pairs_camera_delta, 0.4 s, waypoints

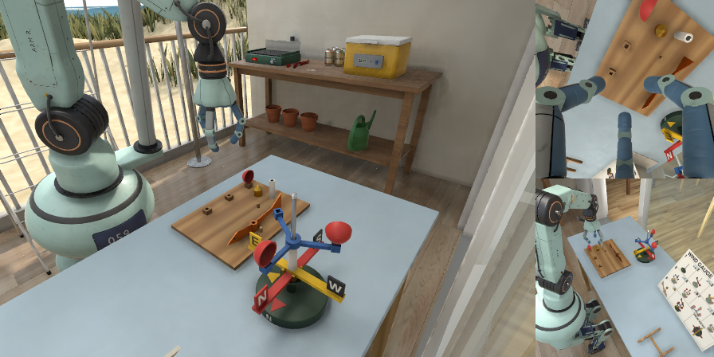R -116 -92 716, 1 86 51, 78 32 -54, 51, tips 0 -34 147, 29 16 147, -29 17 147. Base. Camera 1240, -2 -86 -51

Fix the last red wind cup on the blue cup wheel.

position x=+55 y=+11 z=+90 rotation rx=+0.1 ry=+0.2 rz=-1.0 grip=+1 thumb thumb_x=+0 thumb_y=+0 thumb_z=+0 index index_x=+0 index_y=+0 index_z=+0 middle middle_x=+0 middle_y=+0 middle_z=+0 | base forward=+0 left=+0 turn_left=+0.0
